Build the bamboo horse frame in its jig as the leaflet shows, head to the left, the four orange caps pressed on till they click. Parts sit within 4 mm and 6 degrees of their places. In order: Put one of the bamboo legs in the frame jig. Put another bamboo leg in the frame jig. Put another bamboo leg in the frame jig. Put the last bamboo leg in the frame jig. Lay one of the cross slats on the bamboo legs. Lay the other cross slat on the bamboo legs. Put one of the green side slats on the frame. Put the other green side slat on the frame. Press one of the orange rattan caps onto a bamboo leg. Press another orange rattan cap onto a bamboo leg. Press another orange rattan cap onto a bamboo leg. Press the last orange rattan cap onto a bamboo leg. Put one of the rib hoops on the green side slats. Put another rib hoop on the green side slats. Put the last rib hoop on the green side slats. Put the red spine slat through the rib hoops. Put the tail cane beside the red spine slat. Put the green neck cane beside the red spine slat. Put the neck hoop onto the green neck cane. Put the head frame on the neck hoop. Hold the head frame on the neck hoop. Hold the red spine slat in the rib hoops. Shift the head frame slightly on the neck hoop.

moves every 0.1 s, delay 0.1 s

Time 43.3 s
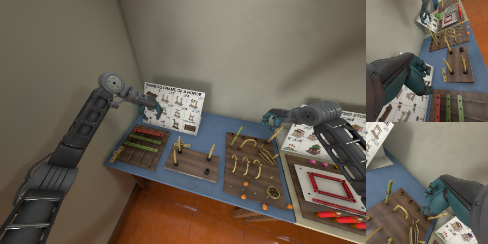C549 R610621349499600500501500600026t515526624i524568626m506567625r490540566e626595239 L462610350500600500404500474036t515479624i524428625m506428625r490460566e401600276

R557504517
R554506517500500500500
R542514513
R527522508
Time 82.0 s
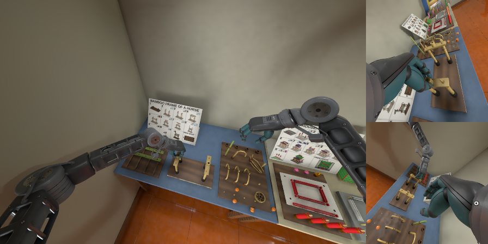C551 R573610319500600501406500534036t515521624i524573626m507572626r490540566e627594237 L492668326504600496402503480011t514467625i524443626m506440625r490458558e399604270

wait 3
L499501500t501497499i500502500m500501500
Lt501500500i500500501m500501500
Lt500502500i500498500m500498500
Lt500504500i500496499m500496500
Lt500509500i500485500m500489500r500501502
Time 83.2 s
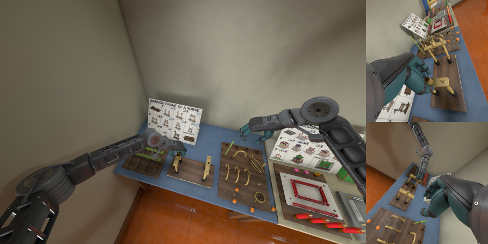C551 R573610319500600501406500534036t515521624i524573626m507572626r490540566e627594237 L492668326503600496402503480032t515476625i524430625m506429625r490459562e399604270

Li500501500r500501503
L500495500t500499500
L500486500r500500501
L495478503500498500500
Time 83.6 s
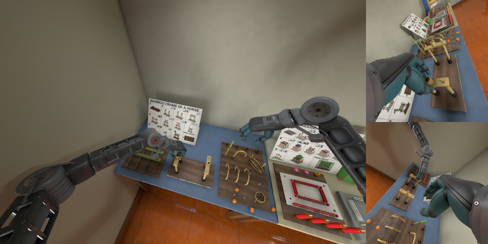C551 R573610319500600501406500534036t515521624i524573626m507572626r490540566e627594237 L492668326503600496402503480031t515476625i524431626m506431625r490460566e399604270

L487474508500493500500
L475485515500487501500e483487495
L464504521500480501500e480492490
L457521524500475501500e481499487
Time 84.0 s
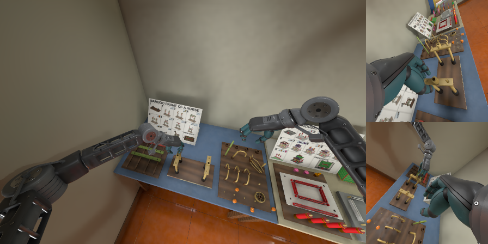C551 R573610319500600501406500534036t515521624i524573626m507572626r490540566e627594237 L487659329503600497404502471030t515475625i524431626m506431625r490460566e394599270

L454528525501474501500e484504487
R500500500 L454528526501474501500e487503489
L454528527501474501500
L454527527501474501500
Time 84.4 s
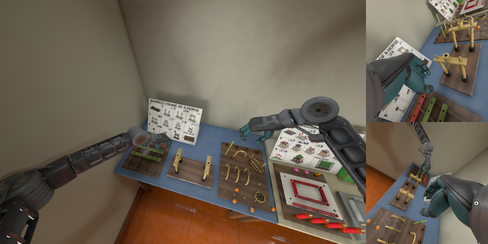C551 R573610319500600501406500534036t515521624i524573626m507572626r490540566e627594237 L470669339503600498420501440030t515475625i524431626m506431625r490460566e388600265

L455529526501475501500
L455528526501474501500
L456530526501474501500
L461532523501476501500
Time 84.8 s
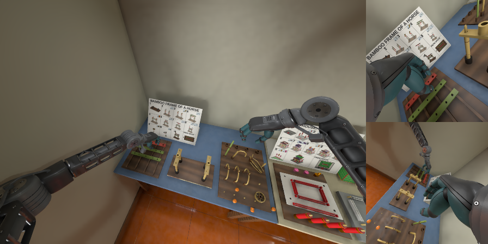C551 R573610319500600501406500534036t515521624i524573626m507572626r490540566e627594238 L451680350502600499446501416030t515475625i524431626m506431625r490460566e386603262

L469536519501480501500
L479537512501487501500e515514504
L488535507
L495527504
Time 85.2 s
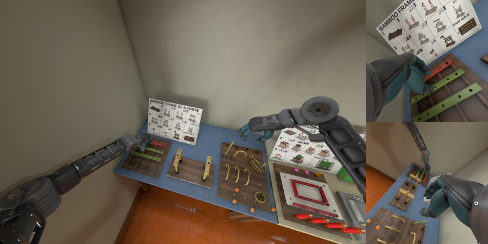C551 R573610319500600501406500534036t515521624i524573626m507572626r490540566e627594238 L438694358501600500472501404030t515475625i524431626m506431625r490460566e391609262

L499519501
L500510500
L499505500
hold
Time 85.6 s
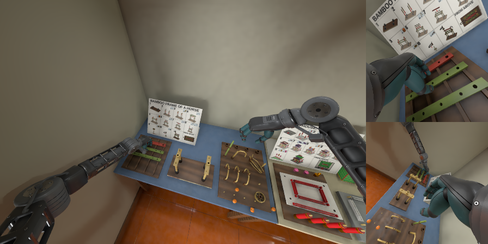C551 R573610319500600501406500534036t515521624i524573626m507572626r490540566e627594238 L436703359501600501473501404030t515475625i524431626m506431625r490460566e395612263

L501501500
hold
hold
hold
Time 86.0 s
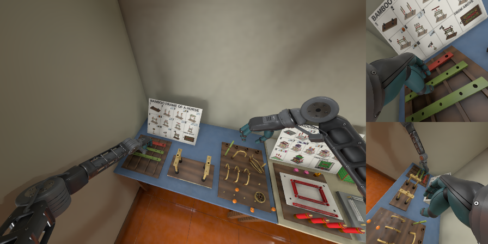C551 R573610319500600501406500534036t515521624i524573626m507572626r490540566e627594238 L436703359501600501473501404030t515475625i524431626m506431625r490460566e395612263

L501507500499499500500
L502514500
L502517500499499500500
L500515500
L499509500
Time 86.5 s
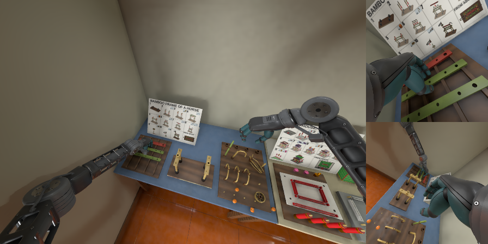C551 R573610319500600501406500534036t515521624i524573626m507572626r490540566e627594238 L437707359501600500474500403030t515475625i524431626m506431625r490460566e398614264

hold
L501500500
Lt500495500i500506500m500504500
hold
